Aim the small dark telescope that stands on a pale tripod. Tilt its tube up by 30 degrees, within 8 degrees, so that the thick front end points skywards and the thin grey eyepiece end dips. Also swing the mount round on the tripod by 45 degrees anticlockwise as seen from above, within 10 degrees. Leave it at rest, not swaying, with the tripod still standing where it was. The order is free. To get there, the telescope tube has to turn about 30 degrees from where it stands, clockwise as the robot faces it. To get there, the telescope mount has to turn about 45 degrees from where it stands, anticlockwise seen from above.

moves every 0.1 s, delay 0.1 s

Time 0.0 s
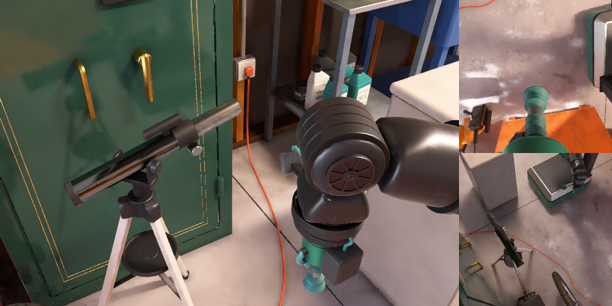C538 R522607328500600500588500548040e546565328

hold
R498500505501499500500
R495501512503497500500
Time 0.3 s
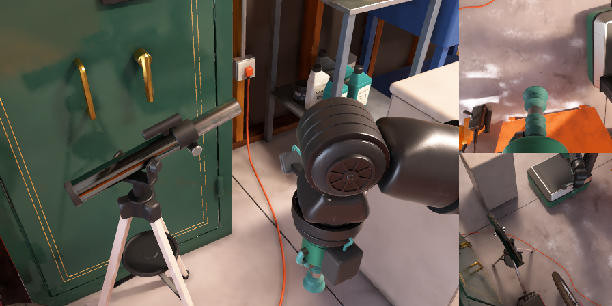C538 R521607328500600501587500549040e546565328

R491502524505495499500
R486503536507492499500
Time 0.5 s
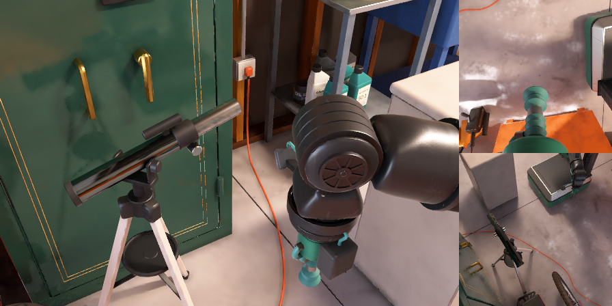C538 R520608333500600504586498552040e544565331

R482504545509491499500
R481505548510490499500
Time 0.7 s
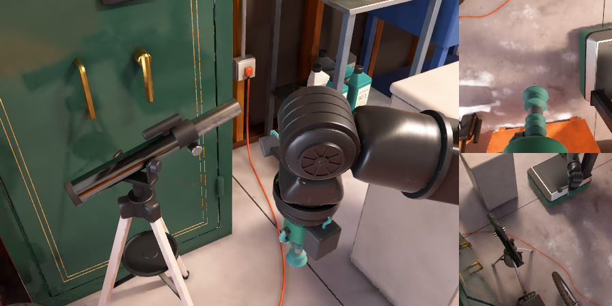C538 R516608342501599510582494557040e540566336

R481505549511489499500
R481505550511489498500
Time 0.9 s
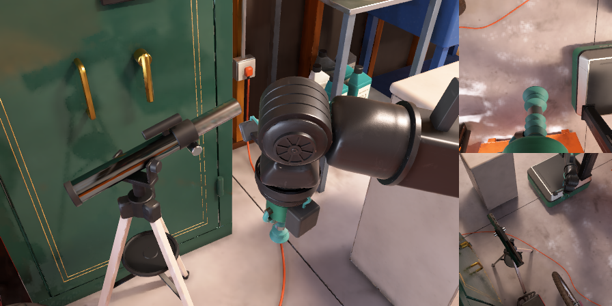C538 R512610352500598518577488563040e536567342

R480505551511489499500
R480506551511489499500
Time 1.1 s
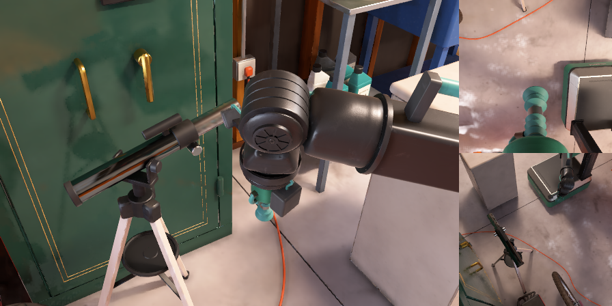C538 R508611363500597525572483567040e532569348

R481507550511489499500
R480507550511489499500
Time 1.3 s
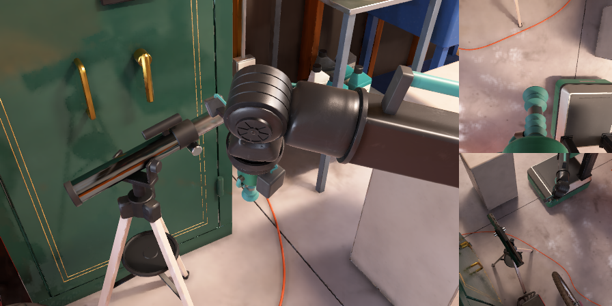C538 R504612374498595532566477571040e529571354

R480507550511489499500
R481507550511489499500
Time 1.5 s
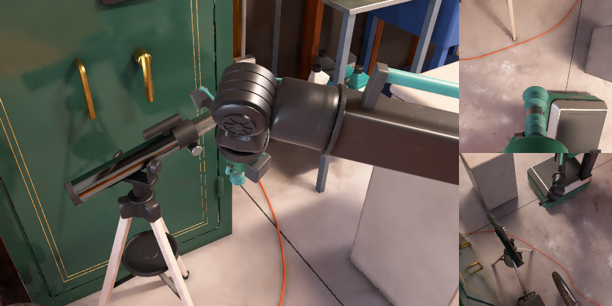C538 R499614384496592539560470574040e525573360

R481509550511489499500
R481509550511489499500
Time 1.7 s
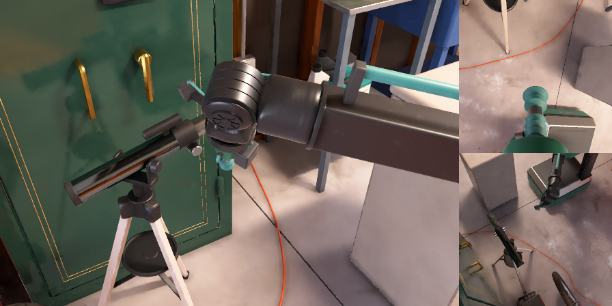C538 R495615395494588546553464576040e523576367

R481511549511489499500
R482512548511490499500
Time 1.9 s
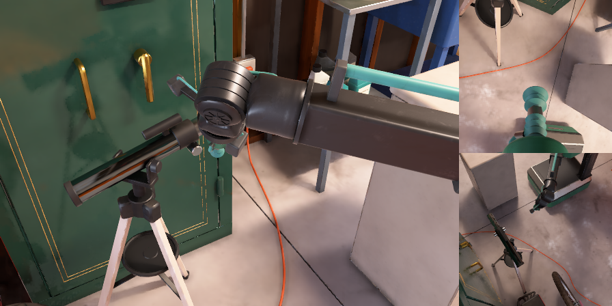C538 R491618405491585552547457577040e520580374

R482513548511490499500
R482515548511489499500
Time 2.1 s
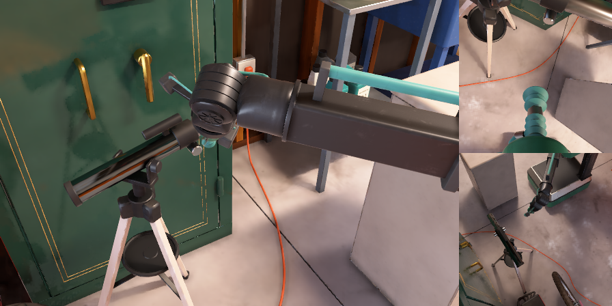C538 R487620415487581558541451577040e517584380

R482518548511489499500
R482521547511489499500
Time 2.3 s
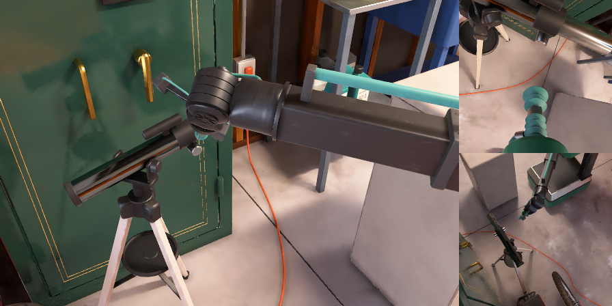C538 R484624426483576563534445576040e515589387

R484522543509491499500
R488521535507493499500
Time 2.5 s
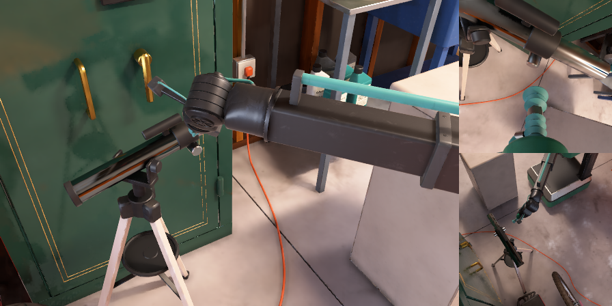C538 R480629435479572567528439574040e514595394

R491518527505496499500
R494514518502498500500
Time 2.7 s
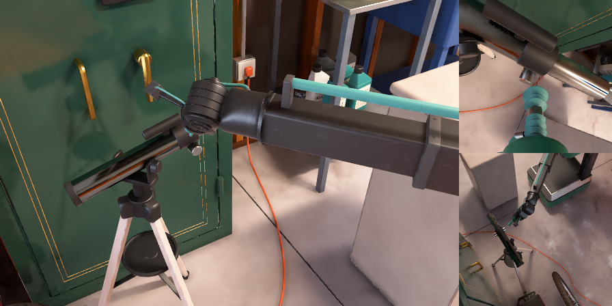C538 R478633441477569569525436573040e512599398

R497509510
hold
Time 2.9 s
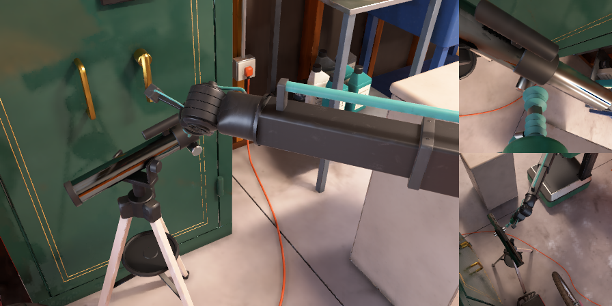C538 R477635443477569569525436573040e512601400

hold
hold
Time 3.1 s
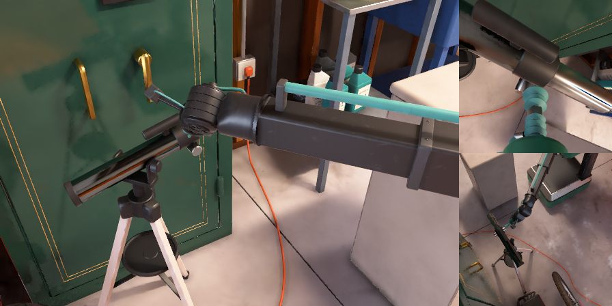C538 R477635443477569569525436573040e512601401

R500500500
R499501501
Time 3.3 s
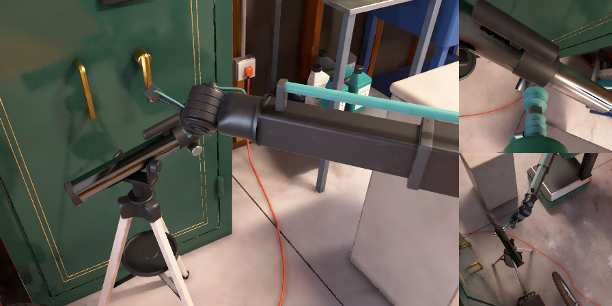C538 R477635443477569569525436573040e512601401

R496507507
R494513514500500500460
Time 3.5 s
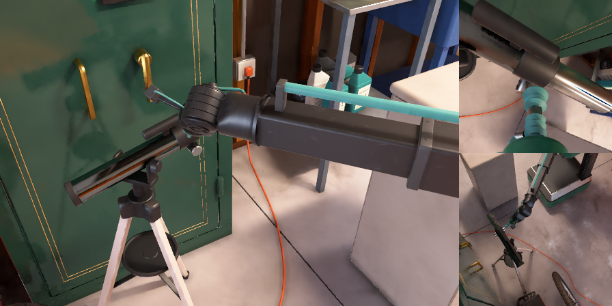C538 R477636444477569569525436573040e511602402

R493516517
R494514515
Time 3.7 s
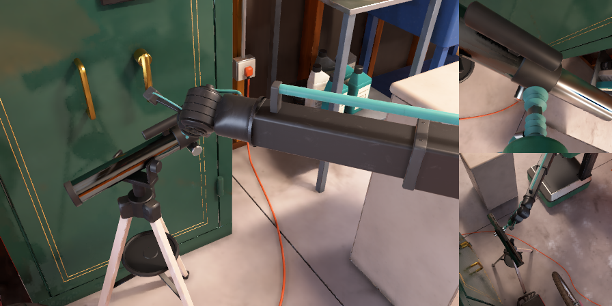C538 R475639448477569569525436573040e509605405

R495512512
R497509509
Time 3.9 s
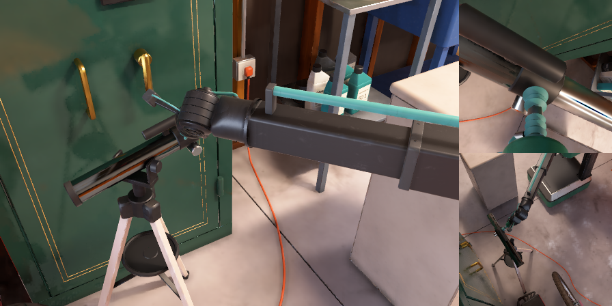C538 R474642451477569569525436573000e508608407

R498506507
R498504505
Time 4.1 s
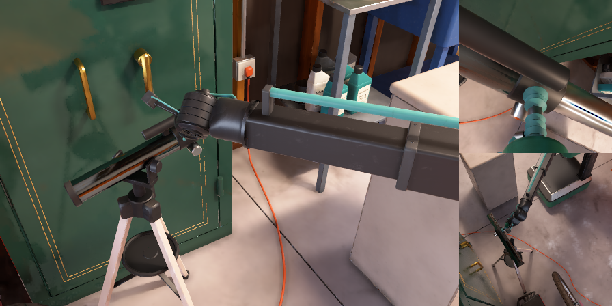C538 R474643452477569569525436573000e508609409

hold
R499503501
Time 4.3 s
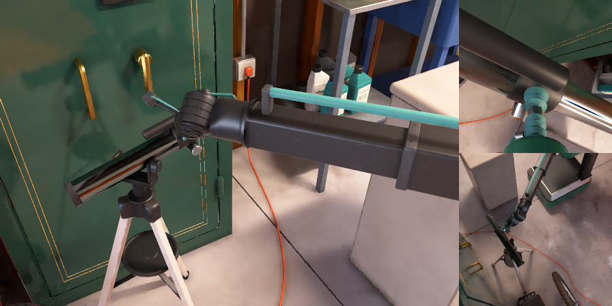C538 R474644453476569568525436573000e508609409

hold
hold
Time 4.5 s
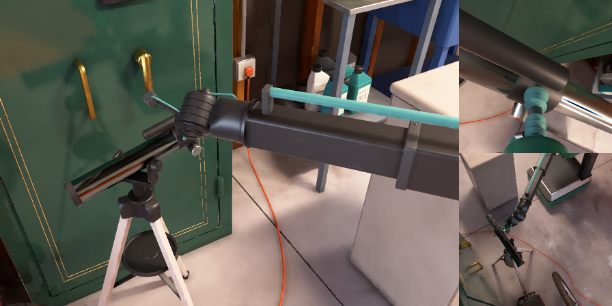C538 R474644453476569568525437573000e508609409

R499503503500498500500
R498504505499496501500
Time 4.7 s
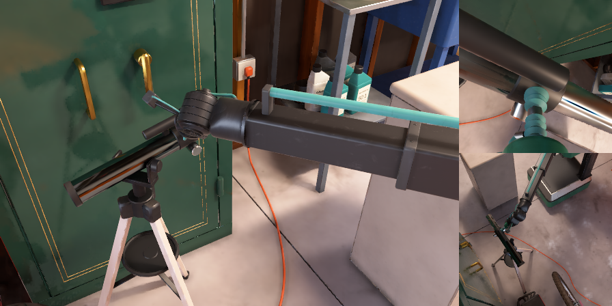C538 R474644453475569568525437573000e508609410

R497507508498494503500
R496508510497491505500
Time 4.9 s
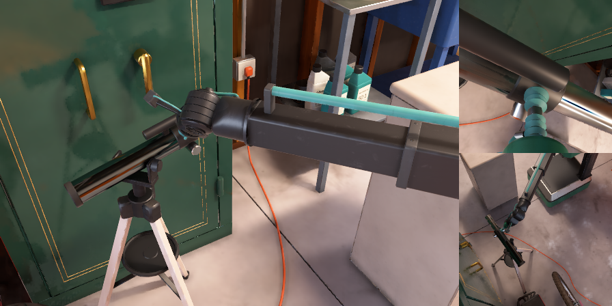C538 R473645454471570566523438575000e510610412

R495510512496489506500
R494511513495488506500
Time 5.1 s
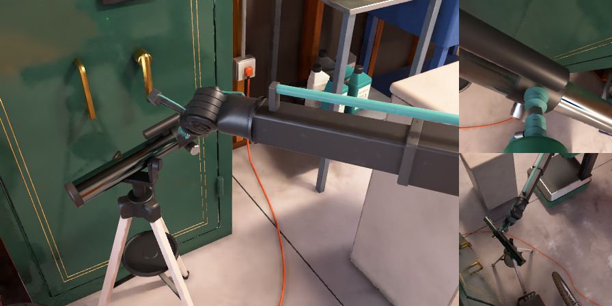C538 R472646457463570561519442579000e513611416

R493511514495488506500
R492511513494487506500
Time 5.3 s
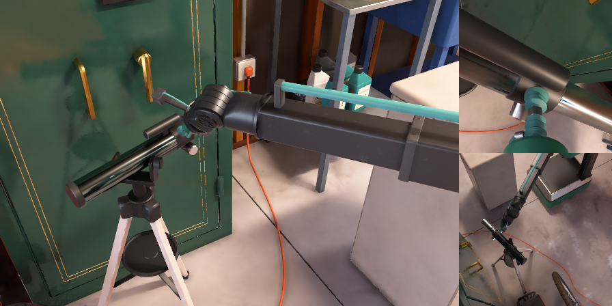C538 R471648459454571554514446583000e515613421

R492510513494487505500
R491510512494487505500
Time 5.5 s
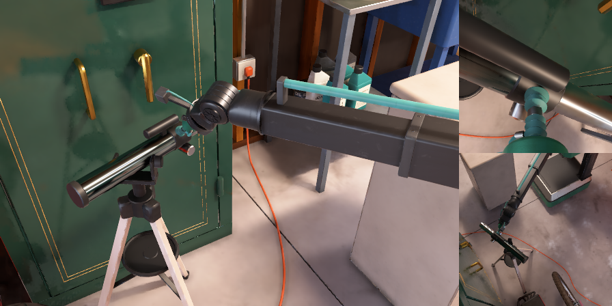C538 R469651462446571545508451587000e517614427

R491510512494488505500
R490510511493488505500
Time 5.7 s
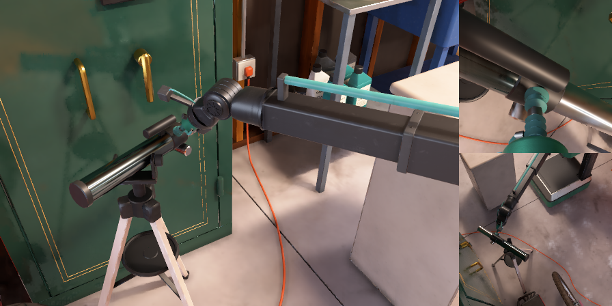C538 R467652464440571537501455589000e517616433

R489510511493488504500
R489510510493488504500
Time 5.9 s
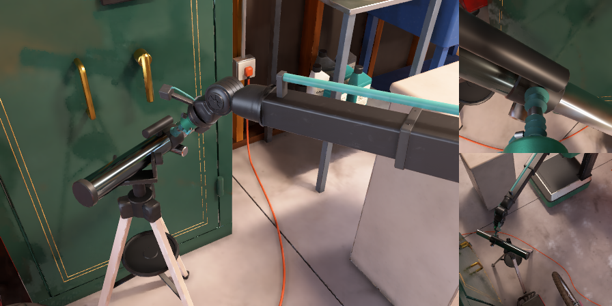C538 R465654466435570528495459591000e517618439

R489511509493488503500
R489511508493488503500
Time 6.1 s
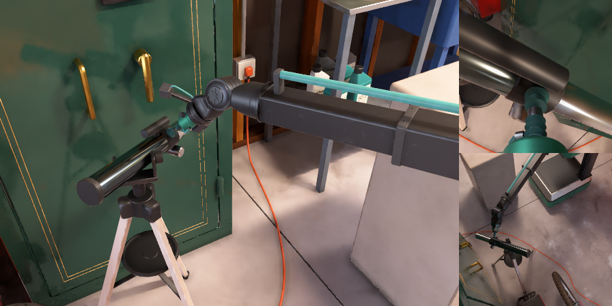C538 R463656467431570518488464593000e516620445

R489509507493488503500
R490508507494489503500
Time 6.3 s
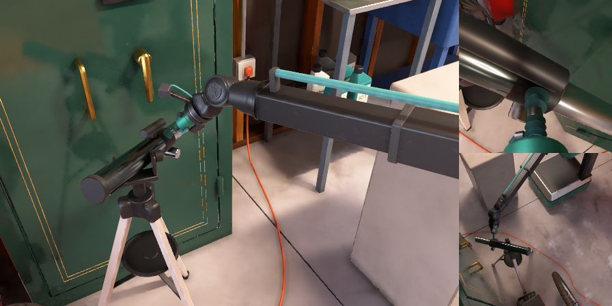C538 R460658469428569508480469593000e515622451

R493506505495492501500
R495505504497495500500
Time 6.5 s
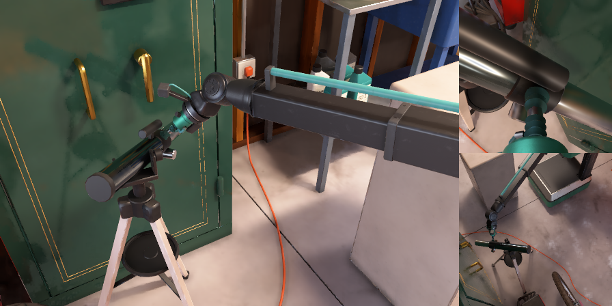C538 R458659469427568500474472592000e514624455

hold
R500502504
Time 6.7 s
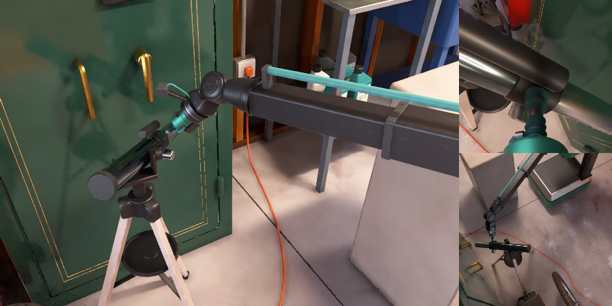C538 R457660470427568498472473592000e513624456

R501502502500500500500
hold
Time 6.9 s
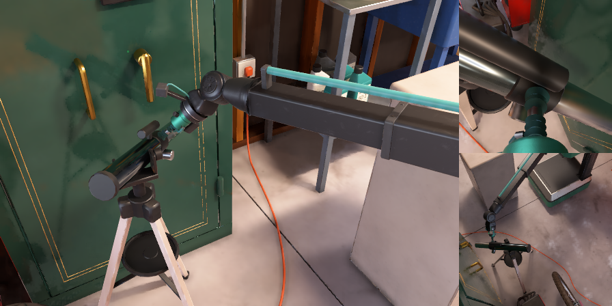C538 R457660470426568498472473592000e513624456

hold
R502501502500500500530
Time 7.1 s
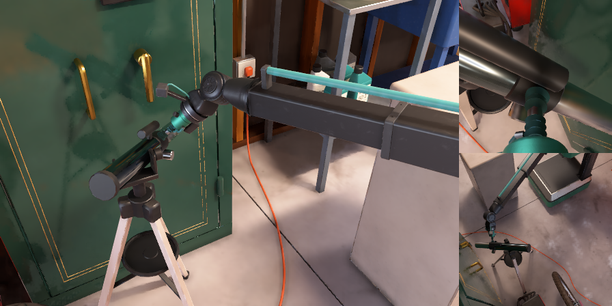C538 R457660470426568497472473592000e513624456

hold
hold
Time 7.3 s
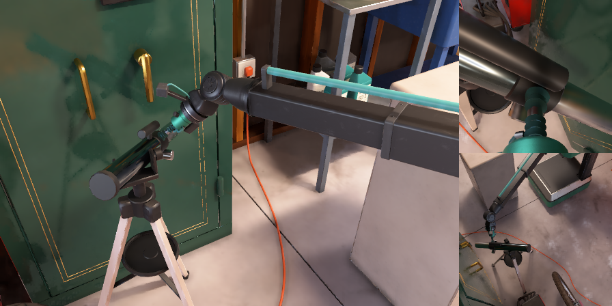C538 R457660470426567497472473592000e513624456

R501501502
hold
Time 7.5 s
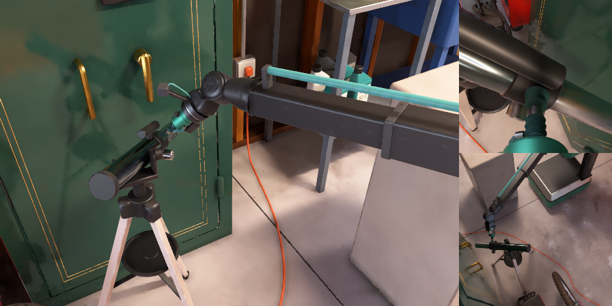C538 R458660471426568498472473592040e513624457

R500500500
R500499499
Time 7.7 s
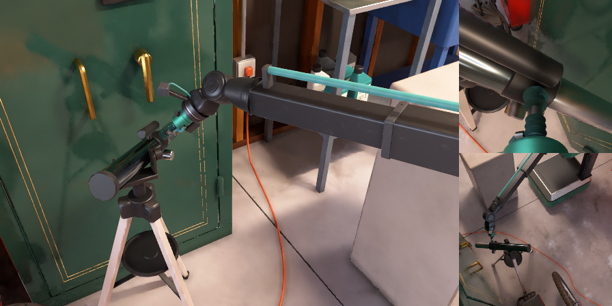C538 R458660471426568498472473592040e513624457

R503496499
R508492499
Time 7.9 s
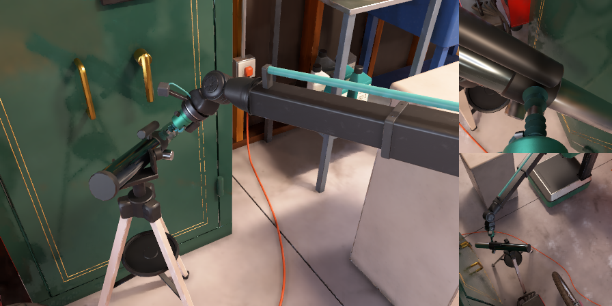C538 R458660470426568497472473592040e514624457

R514486500
R519480501
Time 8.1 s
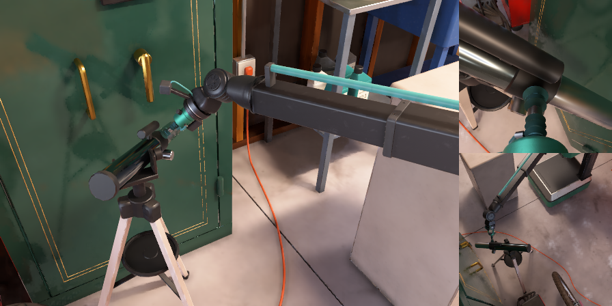C538 R461657470426568497472473592040e516622456

R524472502
R526467502
